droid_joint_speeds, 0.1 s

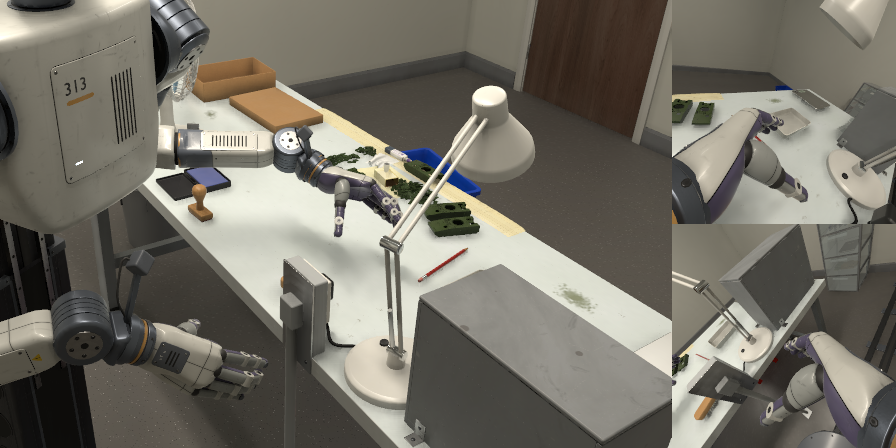R joints -18 33 -34 135 17 -43 77, 313 -5 153, -4 86 -52, 98 -8 -20, 96, tips 15 -12 123, 21 106 124, 4 106 125, -13 107 122, -28 104 102. L joints -39 12 43 113 91 -41 -3, 336 440 132, 59 -58 -56, -75 -65 -12, 96, tips 15 12 123, 21 -106 124, 4 -106 125, -13 -107 122, -28 -104 102. Torso joints 756. Base. Camera 806 -723 870, -36 78 -51, 90 44 4

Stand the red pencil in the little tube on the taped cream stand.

[0.00, -0.01, 0.01, 0.01, 0.00, -0.02, 0.00, 0.00, 0.000, 0.000, 0.000, 0.000, 0.000, 0.000, 0.000, 0.000, 0.000, 0.000, 0.000, 0.000, 0.000, 0.000, 0.000, -0.02, 0.02, -0.01, 0.00, 0.02, 0.03, 0.00, 0.00, 0.000, 0.000, 0.000, 0.000, 0.000, 0.000, 0.000, 0.000, 0.000, 0.000, 0.000, 0.000, 0.000, 0.000, 0.000, -0.090, 0.000, 0.000, 0.00]
